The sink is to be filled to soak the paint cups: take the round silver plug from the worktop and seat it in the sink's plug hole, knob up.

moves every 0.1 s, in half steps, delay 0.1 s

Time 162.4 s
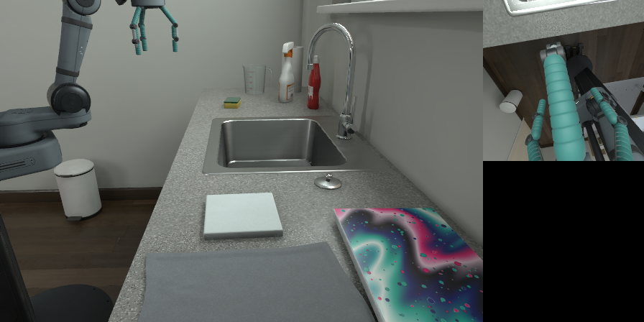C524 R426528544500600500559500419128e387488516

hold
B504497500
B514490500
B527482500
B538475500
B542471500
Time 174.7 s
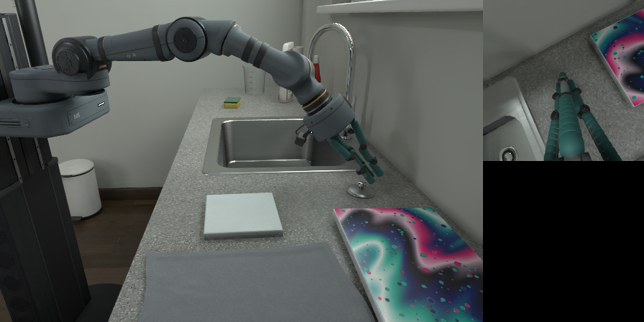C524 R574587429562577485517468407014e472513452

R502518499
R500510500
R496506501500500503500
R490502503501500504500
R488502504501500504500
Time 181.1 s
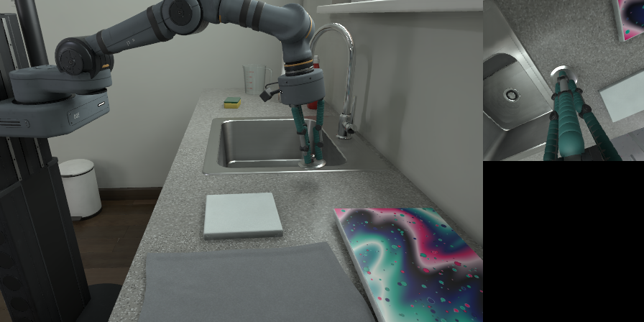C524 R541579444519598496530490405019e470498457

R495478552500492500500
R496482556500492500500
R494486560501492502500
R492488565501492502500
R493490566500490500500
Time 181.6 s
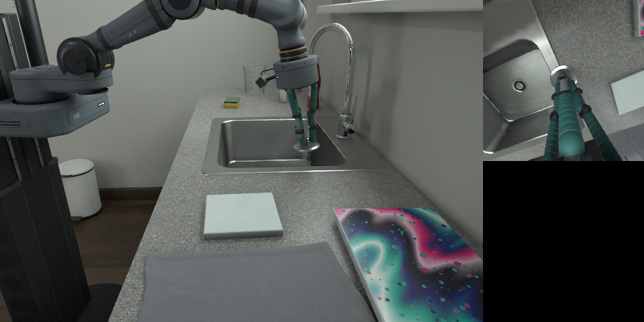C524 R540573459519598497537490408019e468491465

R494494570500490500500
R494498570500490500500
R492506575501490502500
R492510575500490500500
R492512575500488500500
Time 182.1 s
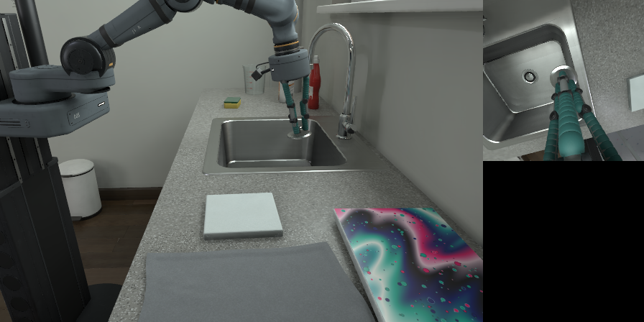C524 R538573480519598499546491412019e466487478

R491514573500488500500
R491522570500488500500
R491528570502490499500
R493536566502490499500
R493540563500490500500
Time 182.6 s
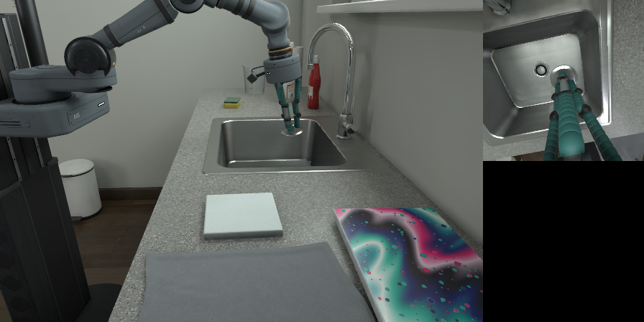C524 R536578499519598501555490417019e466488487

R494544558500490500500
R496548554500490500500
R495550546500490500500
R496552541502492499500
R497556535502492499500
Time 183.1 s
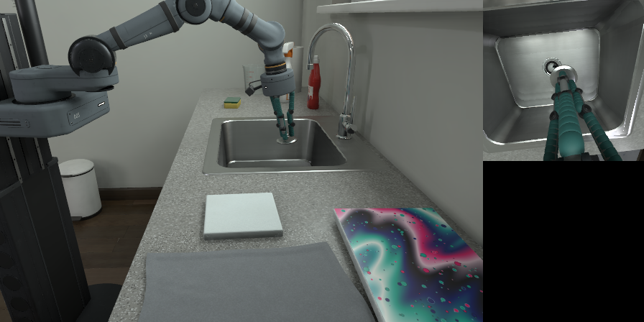C524 R534591514519598502563490423019e468496496

R498556527502492499500
R499556521500494500500
R498554517500494500500
R498550514
R499548511502496499500
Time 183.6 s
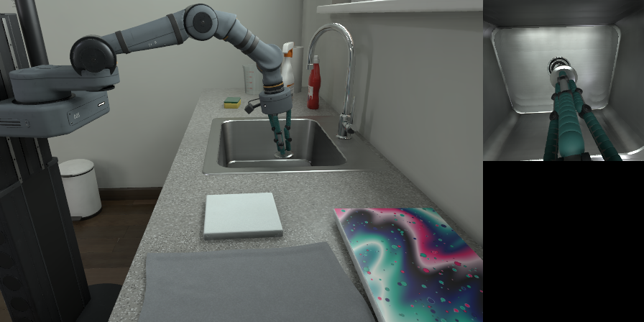C524 R533607522518598504568490427019e471506501

R498544507
R499540506500498500500
R501536504
R500534503
R501528502
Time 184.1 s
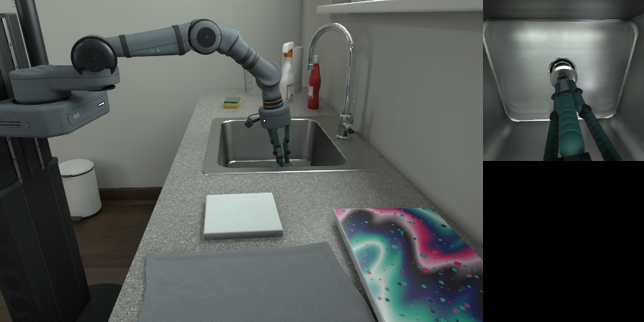C524 R533620524518598505569491428019e473517504

R501524502
R501520502
R500516500
R500510497
R500506497
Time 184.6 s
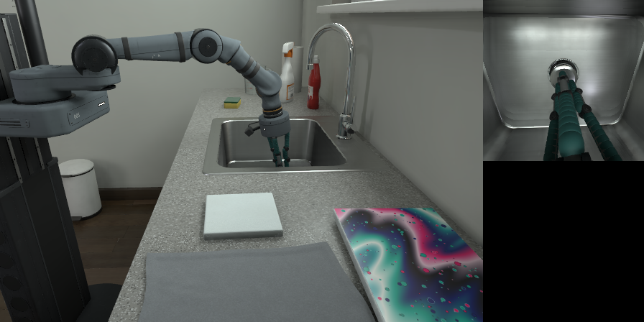C524 R533625524518598505569490429019e473521504

hold
R500500500
hold
hold
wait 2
R500498500e495502494
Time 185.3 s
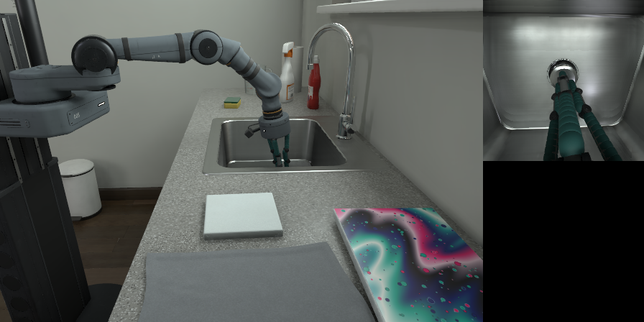C524 R533626524518598505569490428019e473521504

hold
Re498504497
Re496502498
Re496506498
Re496508498
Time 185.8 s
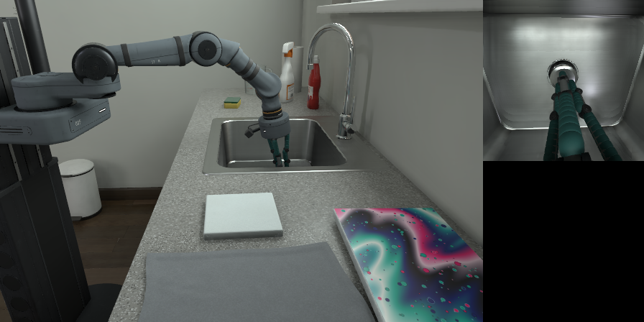C524 R533626524519598505569490428019e472522503

Re495508496
Re495508496
Re496510498
Re493510498
Re493512498
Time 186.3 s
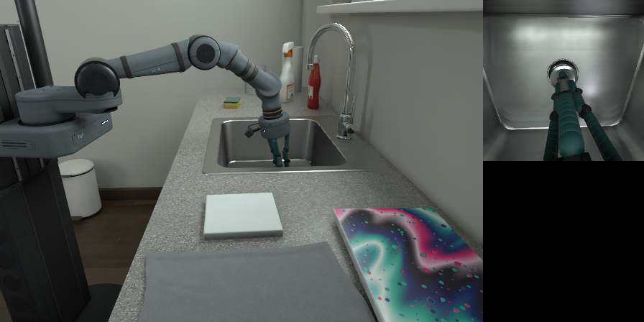C524 R533626524519598505569490428019e471525502

Re493514498
Re493516498
Re493516498
Re493514498
R500500500e496512498
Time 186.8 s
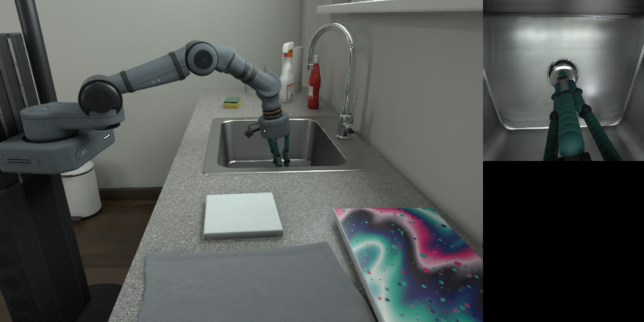C524 R533626524519598505569490428019e469528502

R500502500e497510500
Re497506500
hold
hold
hold
hold
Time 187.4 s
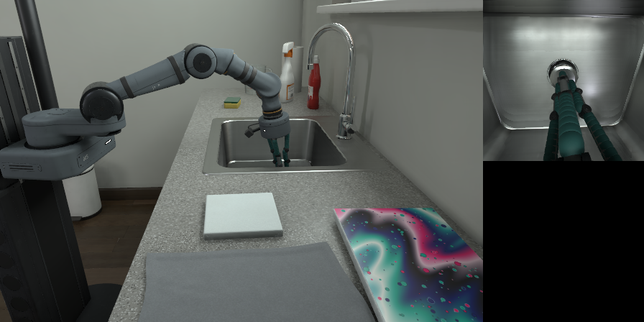C524 R533626524518598505569490428019e469531501

R500502500
R500504500500500503500
R501506502498500504500
R502510503498500507500
R501512502496500508500
R502514499496500508500
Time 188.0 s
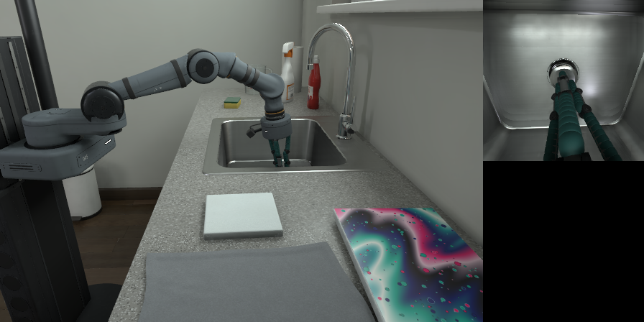C524 R533628524514599503570493429019e470534503

R502514499498500507500
R500514500498500507500
R500512503
R500512503500500503500
R500512500
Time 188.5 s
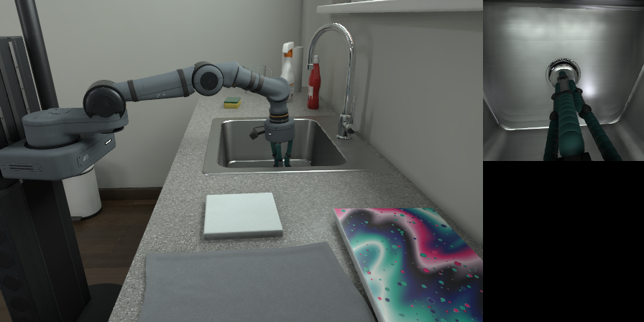C524 R533631525508600501570495429019e473544506

R500510500
R501508502
R500506500
R500506500
R500506500
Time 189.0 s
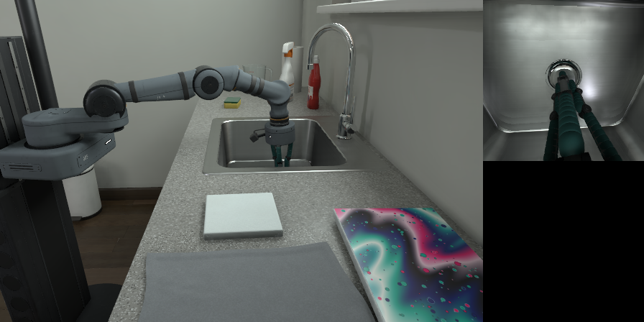C524 R533634524507600502570496429019e473547506

R501506502
R503506500
hold
hold
R501508502
R500510500
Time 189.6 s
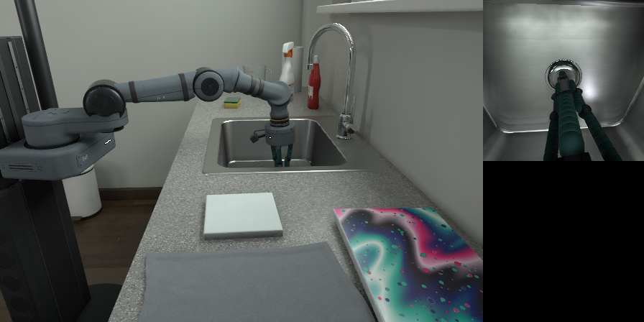C524 R533634524507600502570496429019e473548506

R500512500
R501514502
hold
hold
R500508500
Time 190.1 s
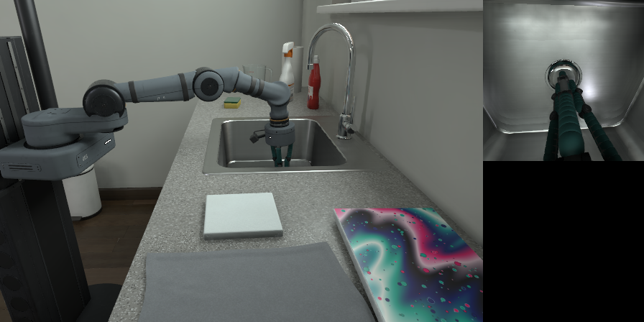C524 R533634524507600502570496429019e473548506

R500504500498500501521
hold
hold
hold
R500498500
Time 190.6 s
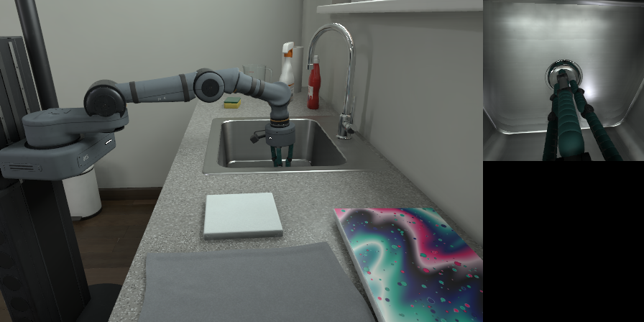C524 R533635525507600501570496429032e473549507

hold
R500500500500500500507
R499496498
R499492498500500500515
R500484500
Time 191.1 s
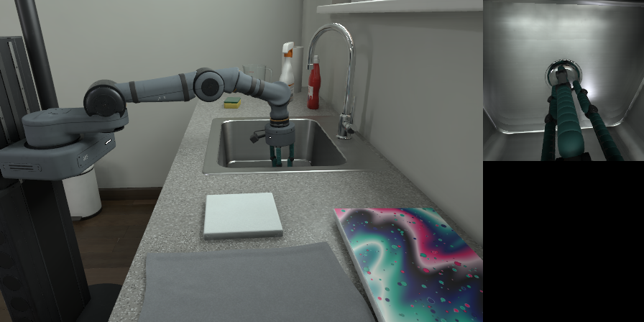C524 R533634524507600501570496429049e473547506

R500476500500500500510
R499468498
R496462498500500500511
R494454499
R491446502500500500512
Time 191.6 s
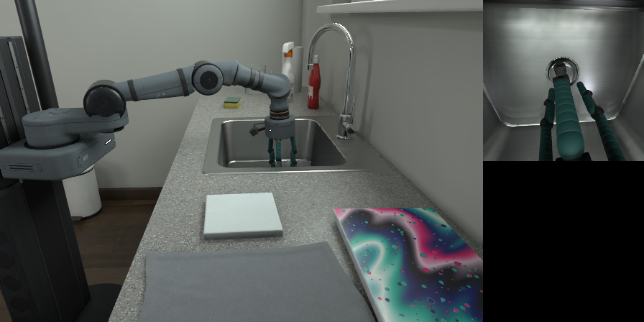C524 R533627524507600501570496429066e472542506

R491438502
R490434500500500500512
R484434499
R480432500498500501511
R477432503
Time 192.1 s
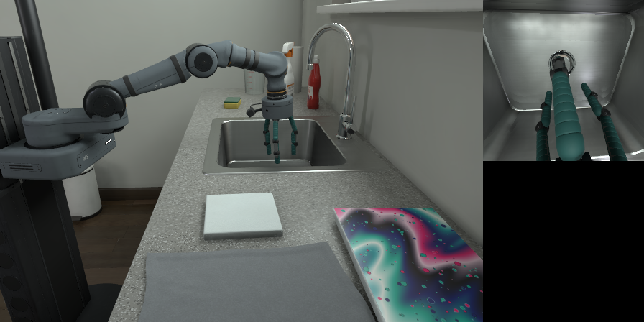C524 R530610524508600501570495429085e469529505

R471434505501500502511
R465436507
R459438509498500501512
R453442514
R447446513500500503512
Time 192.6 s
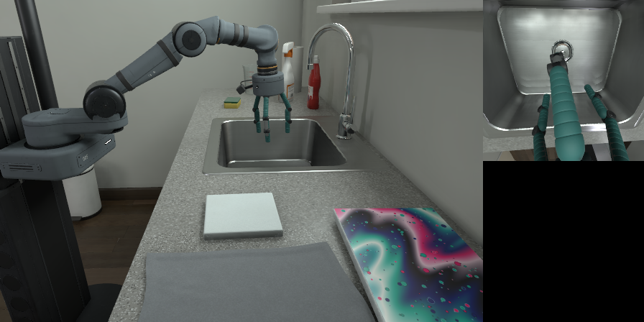C524 R521590526508600501570495429106e459511504

R446454511
R447462510500500503511
R449470512
R451476512498500501510
R457480510
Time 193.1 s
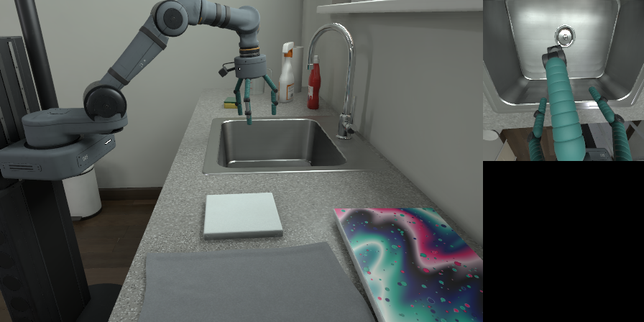C524 R508579529508600501570496429122e449502503

R462482509
R469488509
R476492508501500502500
R482496506
R490496503
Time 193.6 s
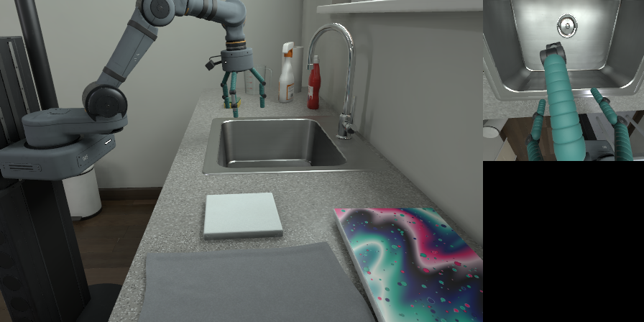C524 R498575532508600501570495429128e441496502

hold
hold
R500502500
hold
hold
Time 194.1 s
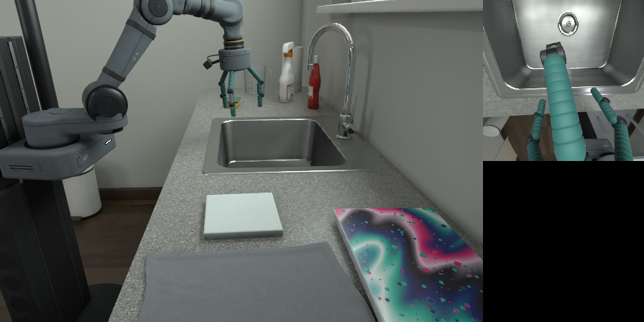C524 R497575532507600501570496429128e440495502

hold
hold
hold
hold
hold
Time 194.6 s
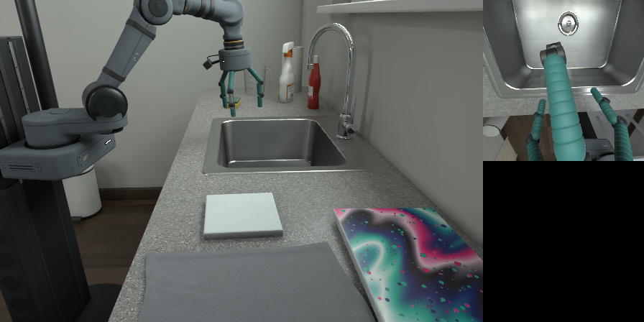C524 R497575532507600501570496429128e440495502

hold
hold
hold
hold
hold
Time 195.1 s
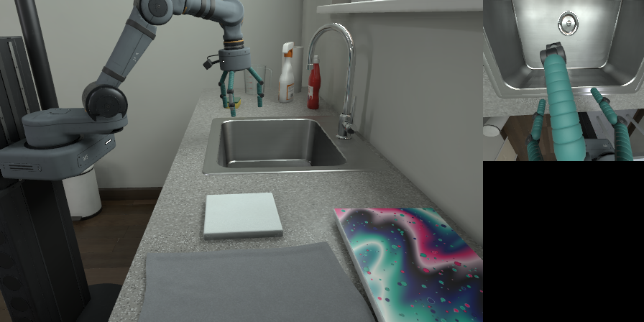C524 R497575532507600501570496429128e440495502

done
